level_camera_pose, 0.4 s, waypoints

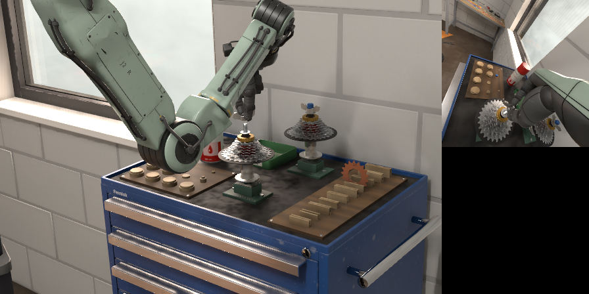R 33 456 1553, -1 100 2, -34 -2 94, 4, tips 19 40 149, 21 72 150, 8 54 76, -13 51 67. Base. Camera 656, -2 33 94, 100 5 0
R508614638499600502466498594004t500500500i500500500m500500500r500500500 B500500500

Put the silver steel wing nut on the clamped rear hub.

R509615638499600502462498592000t501504498i501496498
